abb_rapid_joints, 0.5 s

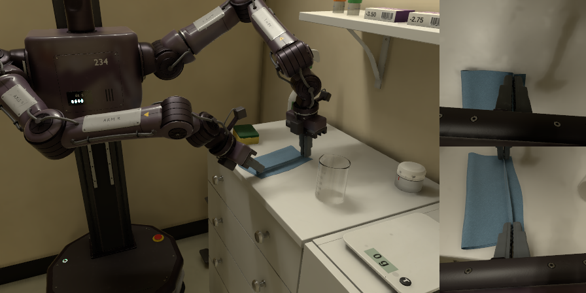R joints 69 -20 -68 56 -55 -10 45, 427 377 825, -4 76 -64, 98 16 13, 2. L joints -12 125 -11 100 -63 22 29, 390 551 821, -3 15 -99, 98 21 0, 2. Torso joints 550. Camera 1161 -31 1276, -84 34 -43, 38 93 0
T_ROB_R: MoveAbsJ [68.6,-20.2,-67.9,56.3,-55.2,-9.8,44.8], vmax, fine, tool0;
T_ROB_R: g_MoveTo 2.2;
T_ROB_L: MoveAbsJ [-12.5,125.4,-10.6,99.6,-63.5,22.0,28.7], vmax, fine, tool0;
T_ROB_L: g_MoveTo 2.3;
Set_torso [550.3];

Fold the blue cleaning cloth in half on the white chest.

T_ROB_R: MoveAbsJ [68.4,-20.2,-68.1,55.8,-55.0,-9.5,44.3], vmax, fine, tool0;
T_ROB_R: g_MoveTo 17.2;
T_ROB_L: MoveAbsJ [-13.7,125.4,-10.0,99.1,-63.3,21.7,29.3], vmax, fine, tool0;
T_ROB_L: g_MoveTo 20.3;
